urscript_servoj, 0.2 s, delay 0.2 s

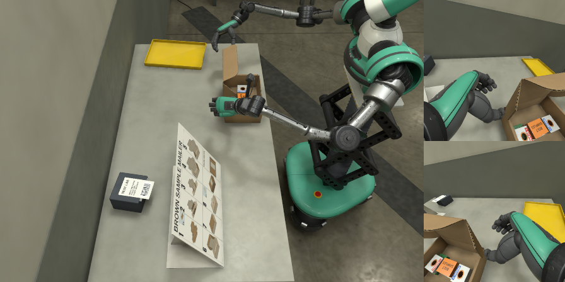R joints 51 39 -29 82 75 -60 32, 633 -171 181, 0 71 -71, 100 -1 0, 52, tips 15 13 124, 21 80 125, 4 81 125, -12 81 121, -28 83 109. L joints 54 42 -34 80 81 -58 30, 636 179 181, -1 -71 -70, -100 1 0, 52, tips 15 -13 124, 21 -80 126, 4 -80 125, -12 -81 122, -27 -83 109. Torso joints 291. Base. Camera 678 1224 1208, 1 -63 -77, -100 -1 0
servoj([0.8982, 0.6849, -0.5107, 1.4374, 1.3130, -1.0469, 0.5632]) # right
rq_move(116) # right
set_thumb([0.015, 0.013, 0.124]) # right
set_index([0.021, 0.080, 0.125]) # right
set_middle([0.004, 0.081, 0.125]) # right
set_ring([-0.012, 0.081, 0.121]) # right
set_little([-0.028, 0.083, 0.109]) # right
servoj([0.9481, 0.7307, -0.5904, 1.3974, 1.4081, -1.0074, 0.5227]) # left
rq_move(116) # left
set_thumb([0.015, -0.013, 0.124]) # left
set_index([0.021, -0.080, 0.126]) # left
set_middle([0.004, -0.080, 0.125]) # left
set_ring([-0.012, -0.081, 0.122]) # left
set_little([-0.027, -0.083, 0.109]) # left
set_torso([0.291])
set_base([0.000, 0.000, 0.0000])

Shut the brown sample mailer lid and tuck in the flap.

servoj([1.0204, 0.5295, -0.5520, 1.2259, 1.4502, -1.1796, 0.2621]) # right
rq_move(115) # right
set_index([0.021, 0.081, 0.125]) # right
set_little([-0.028, 0.082, 0.109]) # right
servoj([1.0642, 0.5623, -0.6179, 1.1805, 1.5363, -1.1627, 0.2214]) # left
set_index([0.021, -0.081, 0.125]) # left
set_ring([-0.012, -0.080, 0.121]) # left
set_base([0.000, 0.000, 0.0001])
